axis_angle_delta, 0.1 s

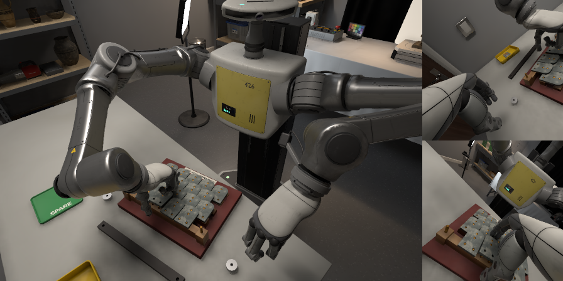R 561 37 66, 2 0 -100, -99 -12 -2, 79, tips 11 3 134, 25 99 135, 7 98 135, -11 44 71. L 527 330 127, 0 -1 -100, -97 23 0, 35, tips 14 -25 134, 25 -76 135, 7 -77 135, -11 -43 71. Base. Camera 772 408 589, -58 -50 -64, -63 78 -4

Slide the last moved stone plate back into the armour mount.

right position: 0.0 0.0 0.0; rotation: 1.00 0.03 -0.04 0.1; gripper: 7.6; thumb: 0.0 0.2 0.0; index: 0.0 -0.3 0.0; middle: 0.0 -0.4 0.0; ring: 0.0 0.0 0.0
left position: 0.0 0.0 0.0; gripper: 3.6; thumb: 0.0 0.0 -0.1; index: 0.0 0.0 0.0; middle: 0.0 0.0 -0.1; ring: 0.0 0.0 0.0
base: 0.0 0.0 0.0
